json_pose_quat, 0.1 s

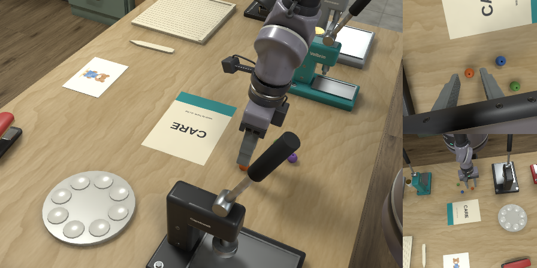R 302 325 51, 7 9 -99, 77 -63 0, 40. Camera -228 631 655, 68 -26 -68, -33 -94 4
{"arm": {"position": [0.302, 0.325, 0.051], "rotation": [0.026, -0.903, -0.427, -0.051], "gripper": 0.040}}

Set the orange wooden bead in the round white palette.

{"arm": {"position": [0.302, 0.324, 0.035], "rotation": [0.027, -0.903, -0.427, -0.052]}}
